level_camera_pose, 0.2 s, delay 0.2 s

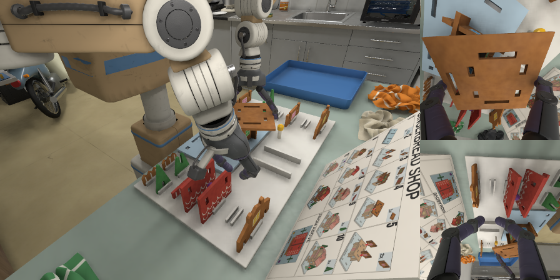R 30 336 329, 20 94 27, -79 -1 62, 18, tips 0 -18 146, 0 17 146. L 94 382 608, -3 98 -18, 99 0 -13, 126, tips 0 84 140, 0 -84 140. Base. Camera 528, -4 61 79, 100 7 0
R507584332520594527421499562018t500500500i500500500 L524596402497598482599500487126t500500500i500500500 B500500500

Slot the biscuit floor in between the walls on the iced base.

R507584332520594527421499562019i500501500 L518597407493598484593500463126t500477508i500537510
